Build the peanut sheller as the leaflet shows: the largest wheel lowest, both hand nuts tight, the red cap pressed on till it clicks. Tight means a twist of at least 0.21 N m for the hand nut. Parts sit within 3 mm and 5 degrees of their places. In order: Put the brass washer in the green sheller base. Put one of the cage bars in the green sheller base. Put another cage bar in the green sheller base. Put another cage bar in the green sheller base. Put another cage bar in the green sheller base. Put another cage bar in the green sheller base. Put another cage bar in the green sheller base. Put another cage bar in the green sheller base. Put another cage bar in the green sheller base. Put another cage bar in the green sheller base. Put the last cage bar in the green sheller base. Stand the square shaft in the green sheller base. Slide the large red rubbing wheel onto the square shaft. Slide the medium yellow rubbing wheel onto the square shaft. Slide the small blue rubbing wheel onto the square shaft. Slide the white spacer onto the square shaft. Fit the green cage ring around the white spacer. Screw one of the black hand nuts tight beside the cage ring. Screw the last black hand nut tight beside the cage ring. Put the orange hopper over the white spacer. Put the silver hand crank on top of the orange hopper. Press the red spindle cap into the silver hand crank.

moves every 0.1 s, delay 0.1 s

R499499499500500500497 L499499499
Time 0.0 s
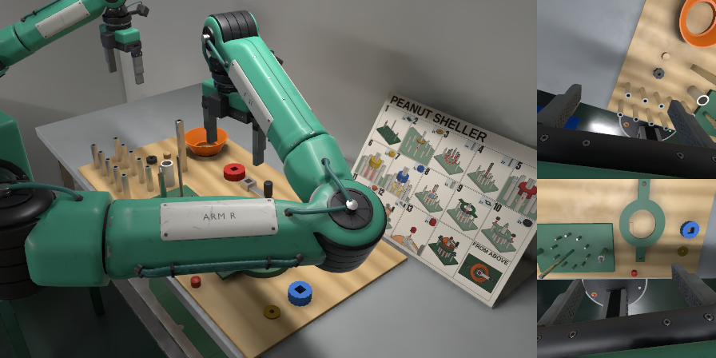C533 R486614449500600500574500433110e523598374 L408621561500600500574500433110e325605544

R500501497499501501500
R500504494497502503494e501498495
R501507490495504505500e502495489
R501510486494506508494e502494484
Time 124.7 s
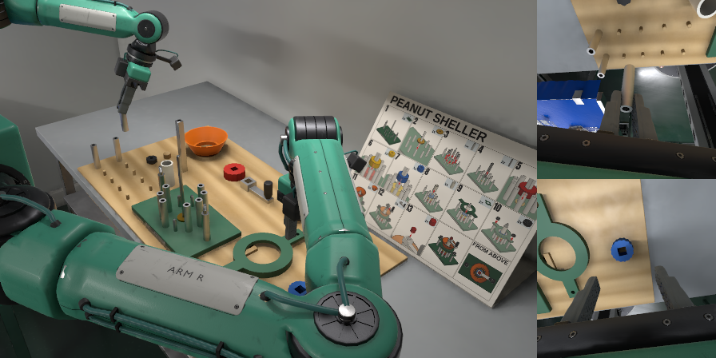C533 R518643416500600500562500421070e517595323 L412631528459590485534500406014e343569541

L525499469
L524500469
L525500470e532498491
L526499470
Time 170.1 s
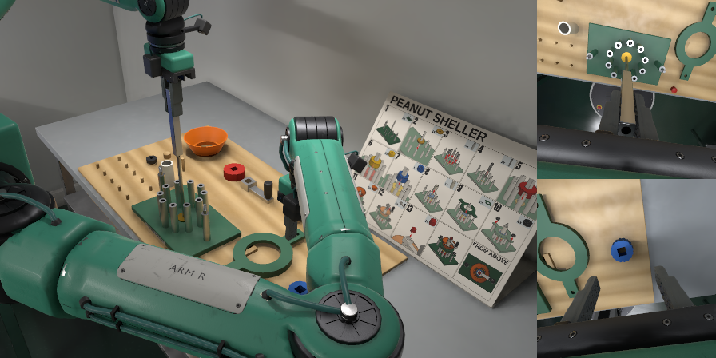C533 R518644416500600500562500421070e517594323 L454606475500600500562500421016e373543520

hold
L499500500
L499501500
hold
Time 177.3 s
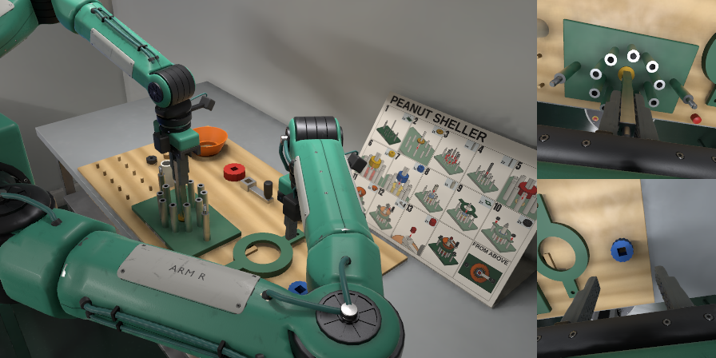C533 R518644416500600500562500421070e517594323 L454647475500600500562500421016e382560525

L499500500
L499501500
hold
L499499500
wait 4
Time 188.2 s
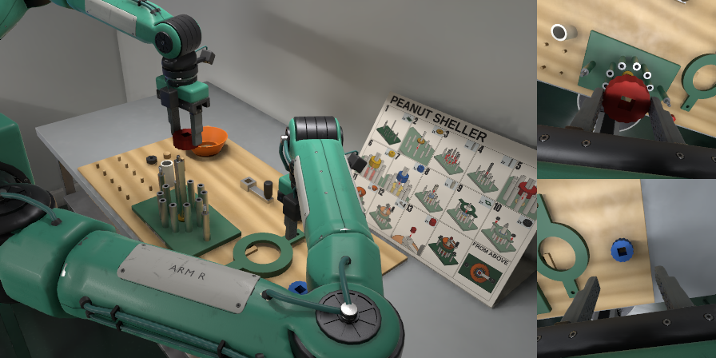C533 R518643416500600500562500421070e517594323 L458625483500600500575500434057e376551524

L489499480499500500500
L491502487
L495505494
L497506498
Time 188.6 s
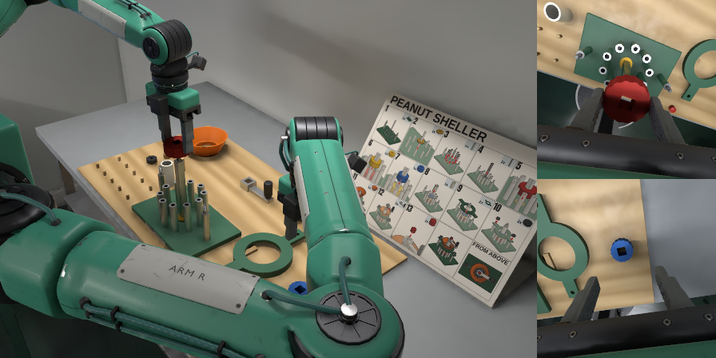C533 R518644416500600500562500421070e517594323 L454625475500600500575500434057e376550523

L498504500
L498503500
L498503500
L499503500
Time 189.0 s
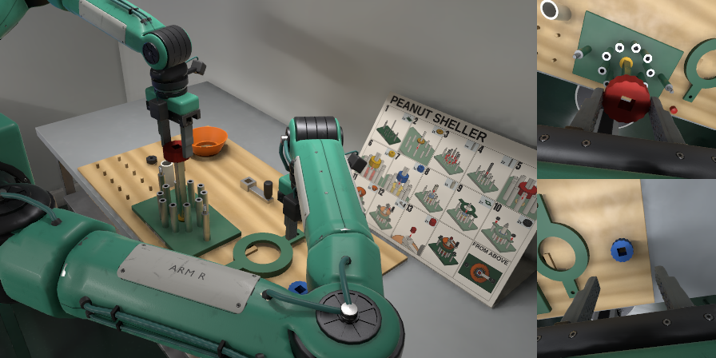C533 R518644416500600500562500421070e517594323 L454628475500600500575500434057e377551523

L499503501e503500498
L499503501
L499502500
hold
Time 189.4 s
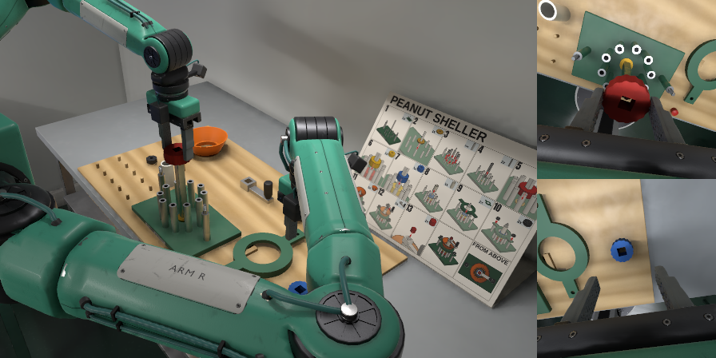C533 R518644416500600500562500421070e517594323 L454630475500600500575500434057e377551523

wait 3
L498500500
hold
L498500500
L498500500
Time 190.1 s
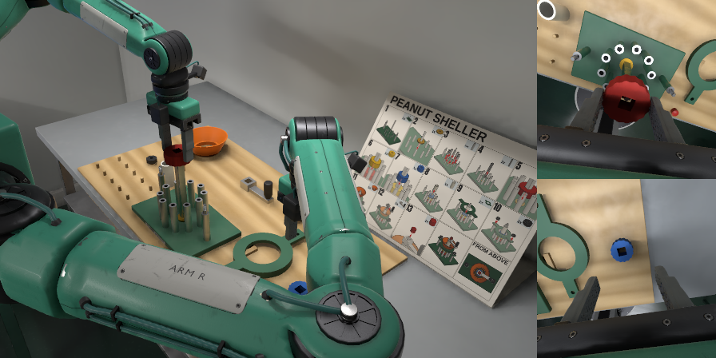C533 R518644416500600500562500421070e517594323 L454630475500600500575500434057e377551523

L498501500
L498501500
L498501500
hold
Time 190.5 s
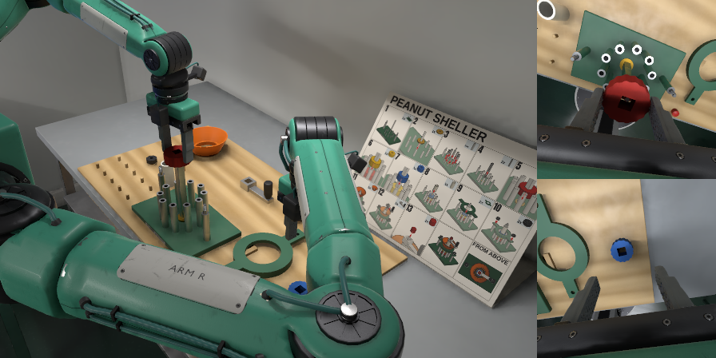C533 R518644416500600500562500421070e517594323 L454631475500600500575500434057e377551523

L499501500
L499501499
L498501499
L498501499
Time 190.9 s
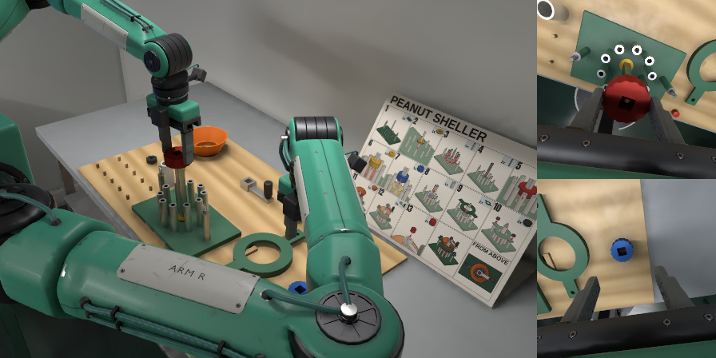C533 R518644416500600500562500421070e517594323 L454632475500600500575500434057e378552523

hold
L498501499
L498503500
L498505500
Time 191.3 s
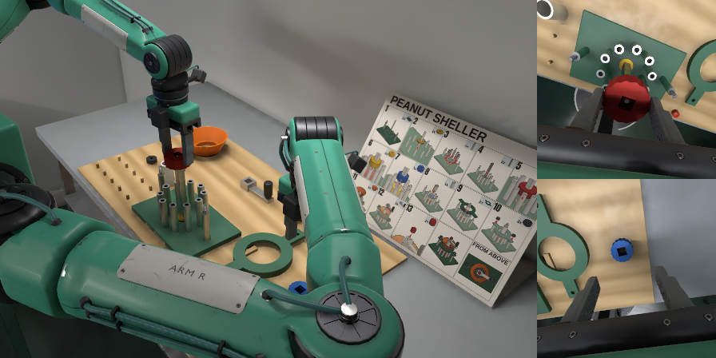C533 R518644416500600500562500421070e517594323 L454632475500600500575500434057e378552523

L499506499
L499505499
L499505499
L498505500
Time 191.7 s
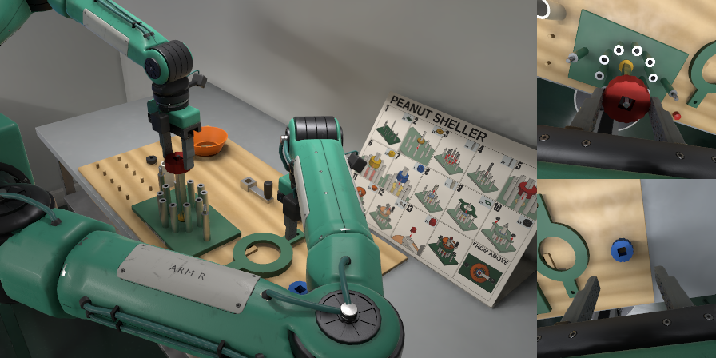C533 R518644416500600500562500421070e517594323 L454635475500600500575500434057e379553523

L498504500
L498504500
L498504500
L498504500
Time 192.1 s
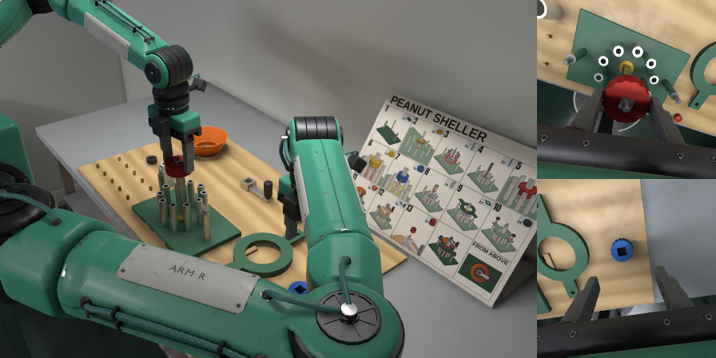C533 R518644416500600500562500421070e517594323 L454637475500600500575500434057e379555524

L498504500
L499505500
L499505500
L499505500
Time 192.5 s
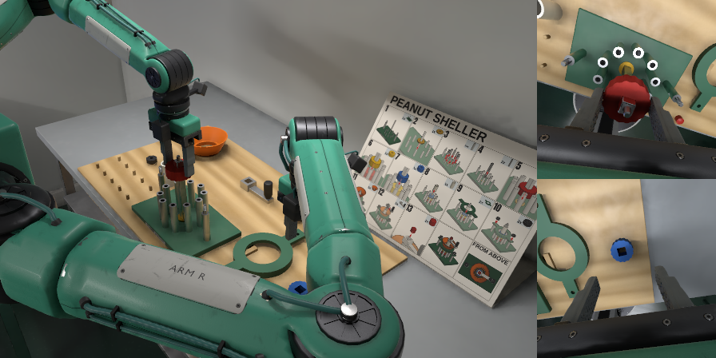C533 R518644416500600500562500421070e517594323 L454640475500600500575500434057e380556524

L499505500
L499504500
L499504500
L499504500
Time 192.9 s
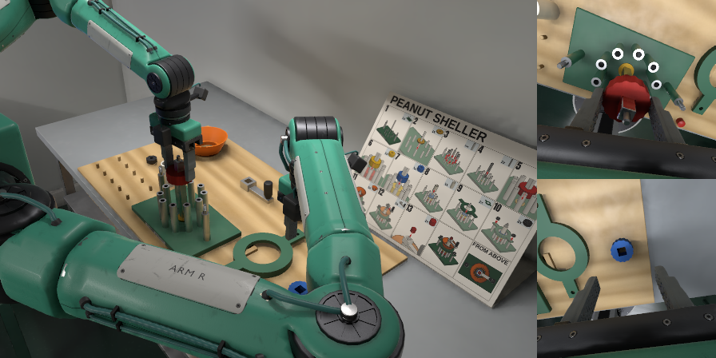C533 R518644416500600500562500421070e517594323 L454642475500600500575500434057e380557524

L498505500e503501498
L498505500
L498504500
L499504500
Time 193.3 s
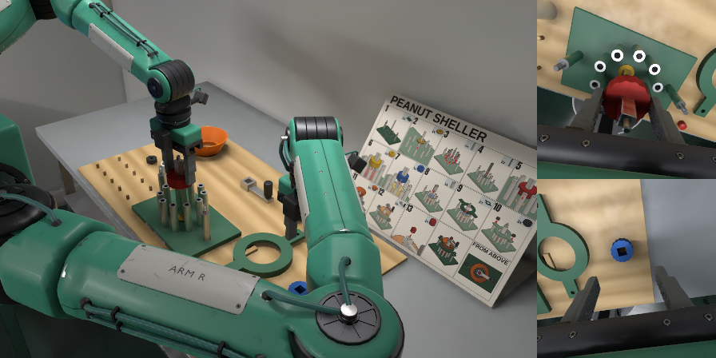C533 R518644416500600500562500421070e517594323 L454644475500600500575500434057e381558524

L499505500
L499505500
L498505500
L498505500
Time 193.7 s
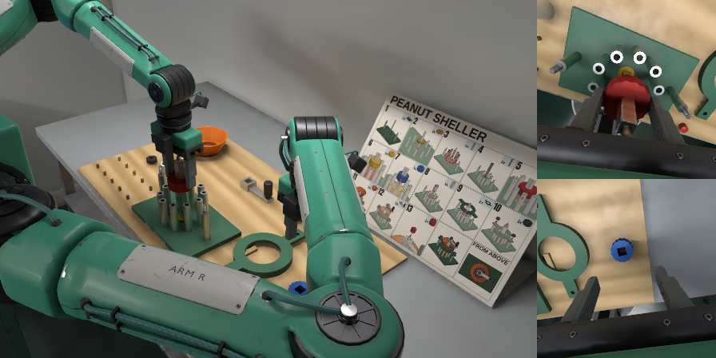C533 R518644416500600500562500421070e517594323 L454647475500600500575500434057e382559524

L499505500
L499504500
L499503499
L498503499
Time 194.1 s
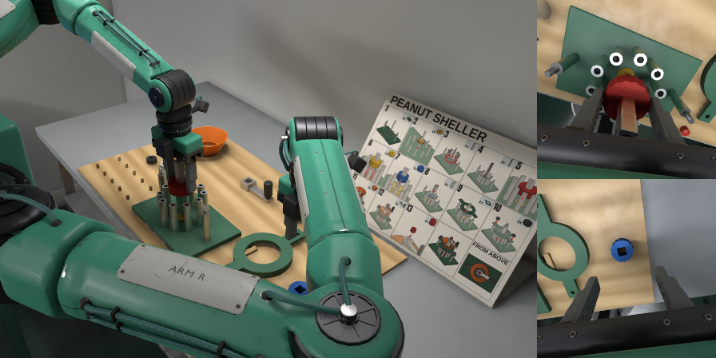C533 R518644416500600500562500421070e517594323 L454650475500600500575500434057e382561524

L498502500
L498501500
hold
hold
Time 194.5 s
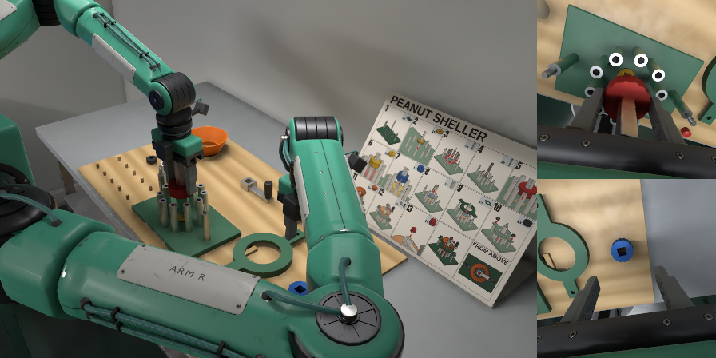C533 R518644416500600500562500421070e517594323 L454651475500600500575500434057e383561524

hold
L499499500500500500514
L499499500500500500509
hold
hold
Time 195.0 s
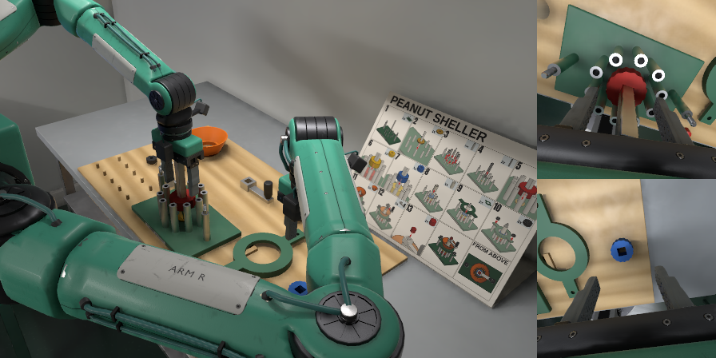C533 R518644416500600500562500421070e517594323 L454651475500600500575500434066e383561524

hold
hold
L498494500
L498486499
L499474499
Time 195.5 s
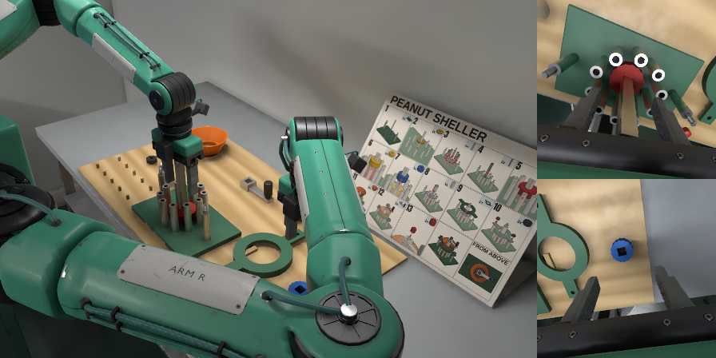C533 R518644416500600500562500421070e517594323 L454650475500600500575500434066e382561524

L500463500e493482497
L499458502
L499458502
L496464505
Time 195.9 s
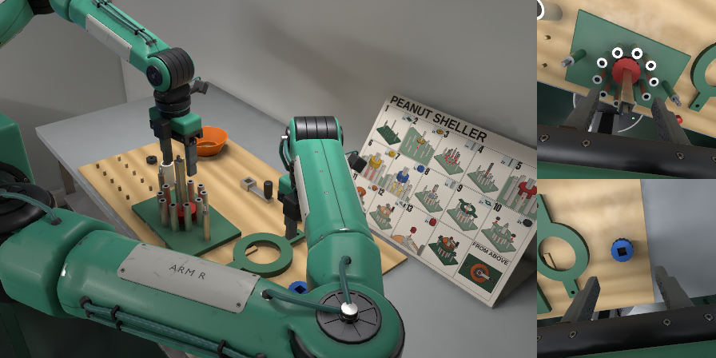C533 R518643416500600500562500421070e517594323 L454636475500600500575500434066e379554523

L492472512
L485484521500500500497e479494507
L479496530
L475503536
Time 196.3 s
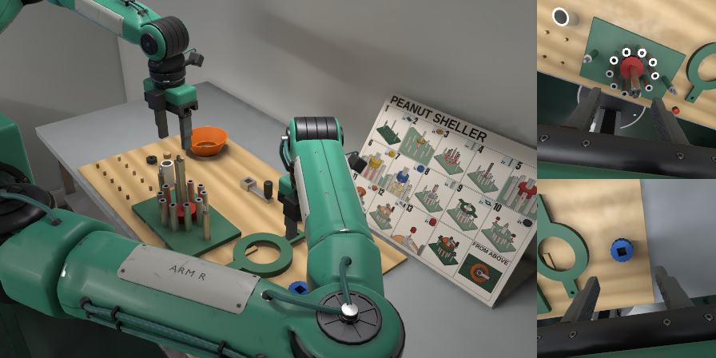C533 R518644416500600500562500421070e517594323 L451624480500600500575500434063e372549525

L474505538
L474506538500500500495e468508515
L475508538
L476507537501501500500
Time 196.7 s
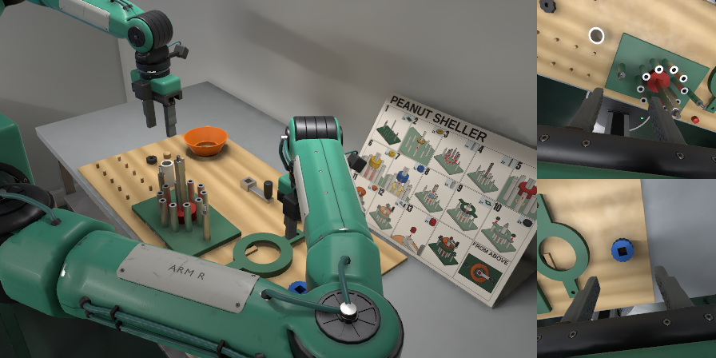C533 R518643416500600500562500421070e517594323 L441627496500600499575499434058e357553532

L476506537
L477505537500500500496e471509508
L477506538
L477506539500500500497
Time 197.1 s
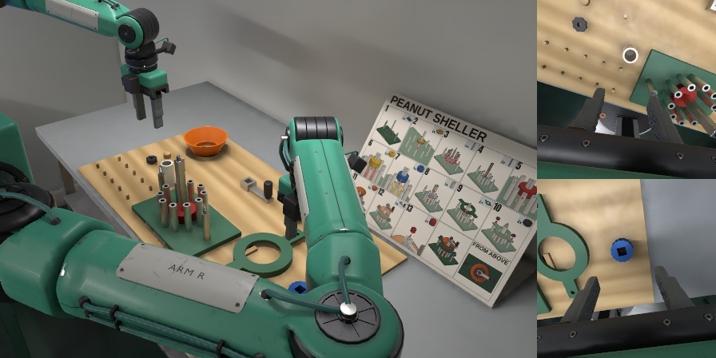C533 R518644416500600500562500421070e517594323 L432630512500600500575500433054e343557537

L477506539
L479505533e479507503
L483505525
L489502515
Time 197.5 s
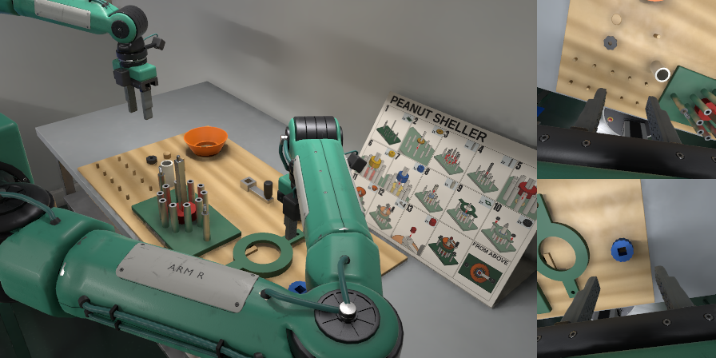C533 R518643416500600500562500421070e517594323 L423633528500600499575499433051e331561539

L495501506
hold
hold
hold
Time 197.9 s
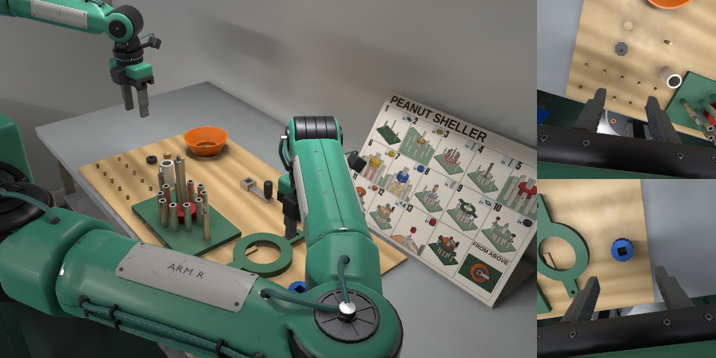C533 R518643416500600500562500421070e517594323 L420633533500600499575499433051e328562540

hold
R501500507500502500500
R504503517500505500503
R507506528500508500500
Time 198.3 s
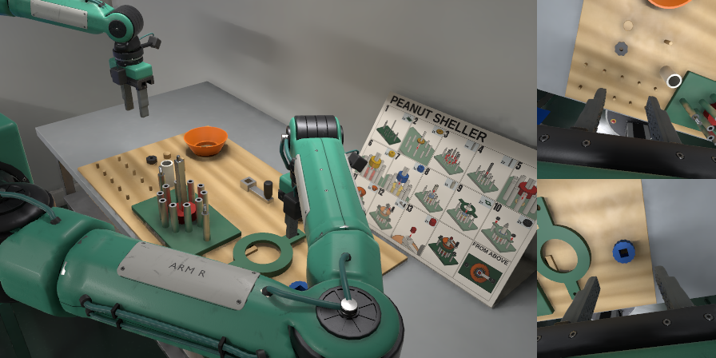C533 R519644418500600500560500420070e517594324 L420633532500600500575500433051e328562540

R509507535500510500497
R510507539500511499500
R510508540500511499500
R510508541501510500500
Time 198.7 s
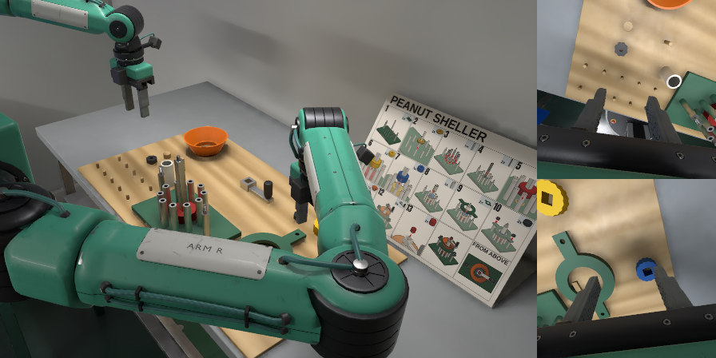C533 R523647433500600499547500412068e522595338 L420633532500600500575500433051e328562540

R511508542501511500500
R511508540500511499500
R510509538500511499500e502500540
R510509536501511499503 Le503500500
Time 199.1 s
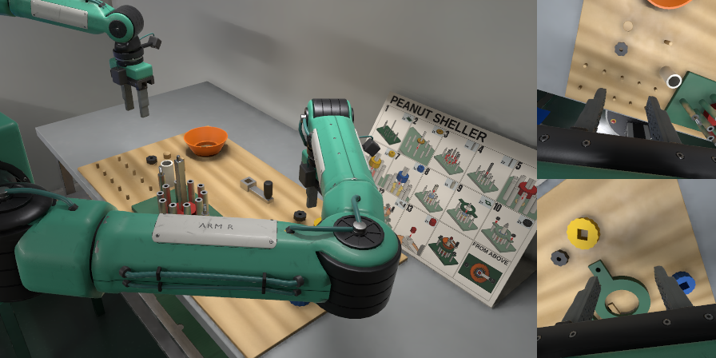C533 R528652451499600499532499405068e524598356 L420633532500600500575500433051e328562540

R511510535501510499500e498506538
R510515531500508500500
R509523525500505500496
R507522517
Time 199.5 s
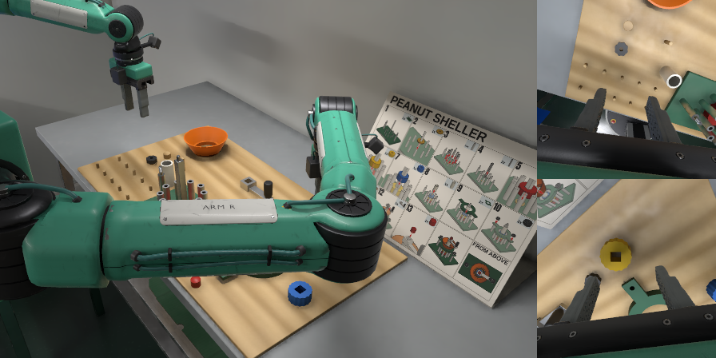C533 R532656464499600499520499402071e524599371 L420633532500600500575500433051e328562540

R504520508501501499500
R502513501
R500508499
R499505498
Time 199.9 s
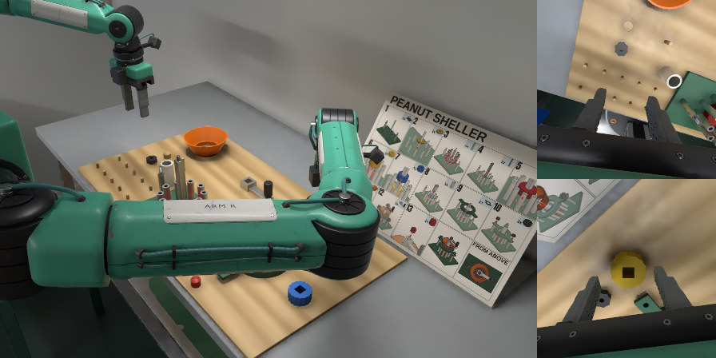C533 R535665469500600500518500402067e523603376 L420633532500600499575500433051e328562540

R499505498500500500503
R499504499
R499504499500500500496
R499502499
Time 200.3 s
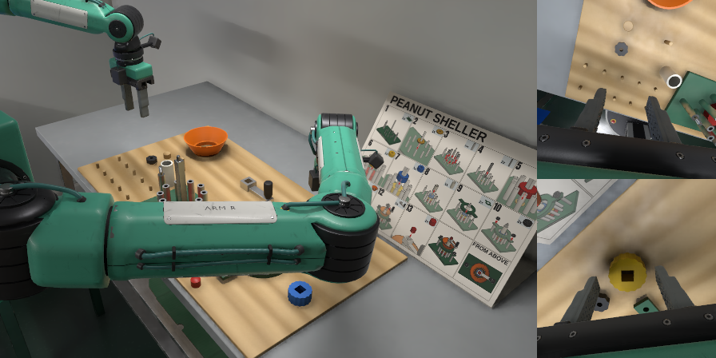C533 R535668469500600500518500402070e523604376 L420633533500600499575500433051e328562540

hold
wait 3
R499501499500498500496
R499503499
R498503499
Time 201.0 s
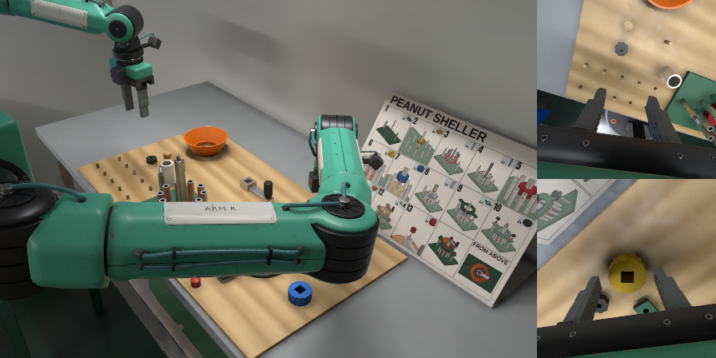C533 R535668468500600500518500402066e523604376 L420633532500600499575500433051e328562540

R498502499501499500500
R498502499
R499503499
R499503499
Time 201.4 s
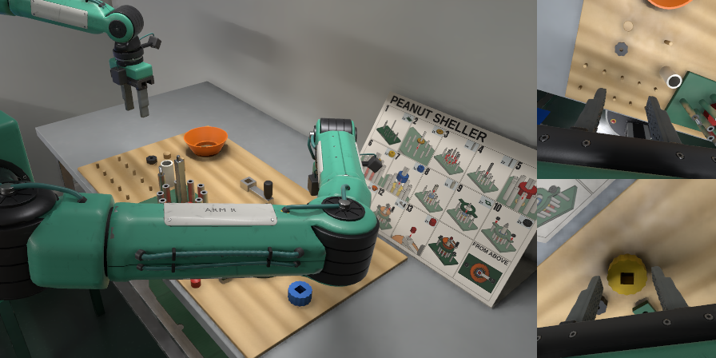C533 R534670468500600500520501402062e523605376 L420633532500600499575500433051e328562540

R499502499500500499503
R499501499
R500501499500500500495
R500502499
